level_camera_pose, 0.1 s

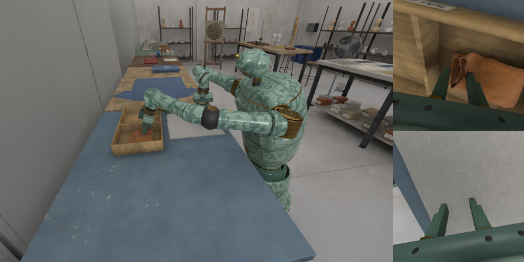R 41 469 1020, 0 100 0, -98 0 -18, 39. L -267 479 820, -37 92 16, 13 22 -97, 30. Base. Camera 525, 0 51 86, 100 -1 0
R510617505500600500402500482039 L433620455463592516513522403030 B500500500

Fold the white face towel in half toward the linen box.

L433619455463592516513522403030
